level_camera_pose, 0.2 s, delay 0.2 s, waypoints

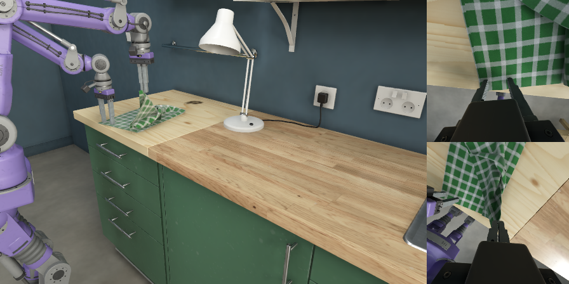R -264 279 1171, 0 100 0, 98 0 -21, 2. L -445 431 1241, 0 100 0, 85 0 -53, 42. Camera 445, 0 39 92, 100 0 0
R434570543500600500598500479002 L389608560500600500585500447042

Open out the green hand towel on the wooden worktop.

R434570543500600500598500479005 L389608560500600500585500447032
